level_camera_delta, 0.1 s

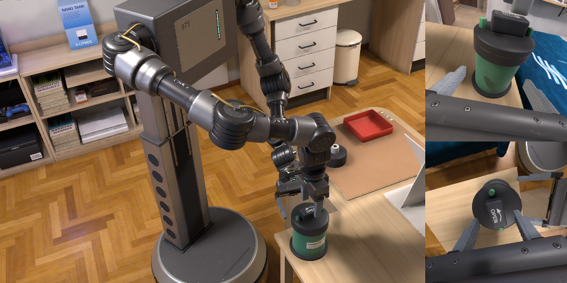R 199 1024 947, 0 100 0, -33 0 94, 66. L 184 1130 1017, 17 37 -91, -98 0 -18, 110. Base. Camera 1951, -6 62 78, 100 10 0

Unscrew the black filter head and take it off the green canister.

R500521498500500500500 L504511472500500500500 B500500500
